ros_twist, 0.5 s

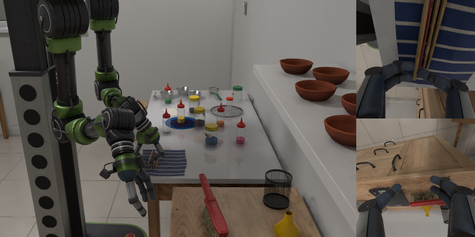R 351 -502 140, 37 -8 -92, 5 100 -7, 59, tips 0 -39 145, 12 38 147, -12 38 147. L 293 -62 21, 0 -7 -100, 100 3 0, 3, tips 0 10 129, 12 -9 131, -12 -10 130. Base. Camera 507 -1347 728, -7 93 -37, 100 7 -1

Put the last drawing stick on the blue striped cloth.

right_twist: {linear: {x: 0.000, y: 0.000, z: 0.000}, angular: {x: 0.00, y: 0.00, z: 0.00}}
right_gripper: {position: 0.059}
right_thumb: {thumb_x: 0.000, thumb_y: 0.000, thumb_z: 0.000}
right_index: {index_x: 0.000, index_y: 0.000, index_z: 0.000}
right_middle: {middle_x: 0.000, middle_y: 0.000, middle_z: 0.000}
left_twist: {linear: {x: 0.019, y: -0.001, z: -0.016}, angular: {x: 0.00, y: 0.00, z: 0.00}}
left_gripper: {position: 0.000}
left_thumb: {thumb_x: 0.000, thumb_y: 0.000, thumb_z: 0.000}
left_index: {index_x: 0.000, index_y: 0.000, index_z: 0.000}
left_middle: {middle_x: 0.000, middle_y: 0.000, middle_z: 0.000}
cmd_vel: {linear: {x: 0.000, y: 0.000}, angular: {z: 0.000}}
